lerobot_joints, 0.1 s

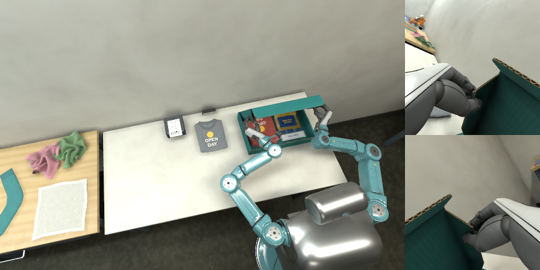R joints 107 30 -70 107 0 -103 153, 732 -186 230, 97 17 -15, 19 -98 10, 0, tips 17 40 123, 22 54 124, 5 53 124. L joints 104 29 -67 107 -3 -103 151, 733 182 229, 97 -18 -15, -20 -98 -10, 0, tips 17 -41 123, 21 -55 124, 4 -53 123. Torso joints 75. Base. Camera 170 503 1344, 43 -4 -90, -20 -98 -5
{"right_j1.pos": 106.7, "right_j2.pos": 30.4, "right_j3.pos": -70.4, "right_j4.pos": 107.0, "right_j5.pos": 0.0, "right_j6.pos": -103.1, "right_j7.pos": 153.2, "right_grip.pos": 0, "right_thumb_x.pos": 16.8, "right_thumb_y.pos": 40.2, "right_thumb_z.pos": 123.2, "right_index_x.pos": 21.5, "right_index_y.pos": 54.0, "right_index_z.pos": 124.1, "right_middle_x.pos": 4.9, "right_middle_y.pos": 52.7, "right_middle_z.pos": 123.6, "left_j1.pos": 103.8, "left_j2.pos": 29.1, "left_j3.pos": -67.3, "left_j4.pos": 106.9, "left_j5.pos": -3.0, "left_j6.pos": -102.8, "left_j7.pos": 150.5, "left_grip.pos": 0, "left_thumb_x.pos": 16.6, "left_thumb_y.pos": -40.5, "left_thumb_z.pos": 123.4, "left_index_x.pos": 20.8, "left_index_y.pos": -54.6, "left_index_z.pos": 124.2, "left_middle_x.pos": 4.0, "left_middle_y.pos": -52.8, "left_middle_z.pos": 123.2, "t1.pos": 75.1, "forward.pos": 0.0, "left.pos": 0.0, "turn_left.pos": 0.0}

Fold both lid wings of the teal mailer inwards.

{"right_j1.pos": 106.6, "right_j2.pos": 31.3, "right_j3.pos": -70.4, "right_j4.pos": 107.7, "right_j5.pos": 0.3, "right_j6.pos": -101.4, "right_j7.pos": 152.5, "right_grip.pos": 0, "right_thumb_x.pos": 14.8, "right_thumb_y.pos": 45.2, "right_thumb_z.pos": 121.2, "right_index_x.pos": 21.1, "right_index_y.pos": 49.0, "right_index_z.pos": 122.1, "right_middle_x.pos": 4.9, "right_middle_y.pos": 51.2, "right_middle_z.pos": 123.1, "left_j1.pos": 103.8, "left_j2.pos": 29.6, "left_j3.pos": -67.2, "left_j4.pos": 107.4, "left_j5.pos": -2.5, "left_j6.pos": -101.7, "left_j7.pos": 150.0, "left_grip.pos": 0, "left_thumb_x.pos": 14.6, "left_thumb_y.pos": -45.5, "left_thumb_z.pos": 121.4, "left_index_x.pos": 20.8, "left_index_y.pos": -50.1, "left_index_z.pos": 122.7, "left_middle_x.pos": 4.0, "left_middle_y.pos": -51.8, "left_middle_z.pos": 123.2, "t1.pos": 75.1, "forward.pos": 0.0, "left.pos": 0.2, "turn_left.pos": 0.0}
